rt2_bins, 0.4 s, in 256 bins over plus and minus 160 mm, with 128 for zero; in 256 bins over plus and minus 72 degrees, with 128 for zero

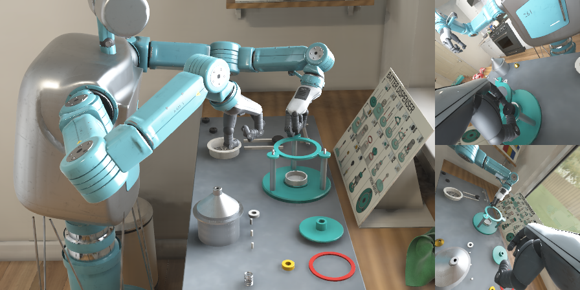R 450 -291 273, 0 0 -100, 77 64 0, 13, tips 17 27 106, 17 67 108, 6 43 74. L 599 56 128, 0 -1 -100, 51 86 -1, 10, tips 18 -29 107, 17 -64 108, 6 -44 64. Base. Camera 436 -1474 865, -3 89 -45, 100 2 -3

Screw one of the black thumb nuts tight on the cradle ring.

0 128 128 128 128 128 128 219 128 128 128 128 128 128 128 128 128 128 130 127 128 128 185 209 127 132 128 127 124 128 128 128 128 128 128 128
